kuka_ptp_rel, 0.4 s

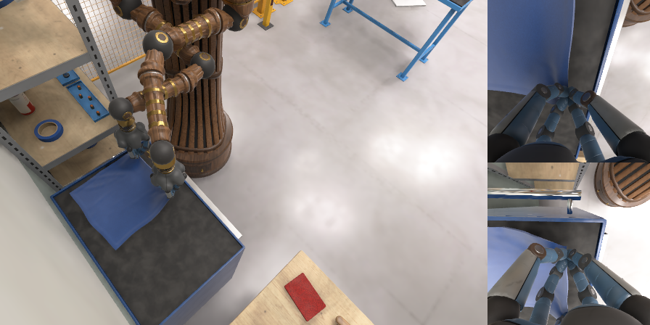R joints -59 80 82 104 -82 -100 -135, 672 -132 1018, 0 0 -100, -2 100 0, 2, tips 0 -15 176, 5 -4 181, -2 6 180, -13 -1 177. L joints -43 103 113 64 -112 -76 -10, 834 38 1019, 0 0 -100, -100 -10 0, 1, tips 0 8 181, 11 1 176, -2 -13 176, -7 -3 183. Torso joints 328. Camera 1326 240 2147, -49 7 -87, -3 99 10

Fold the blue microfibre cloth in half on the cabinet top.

R: PTP_REL {A1 -0.01, A2 -0.04, A3 0.05, A4 0.02, A5 0.05, A6 0.03, A7 -0.01}
R: GRIP(0.0)
L: PTP_REL {A1 1.27, A2 2.52, A3 5.14, A4 0.08, A5 -4.97, A6 2.88, A7 1.22}
L: GRIP(0.0)
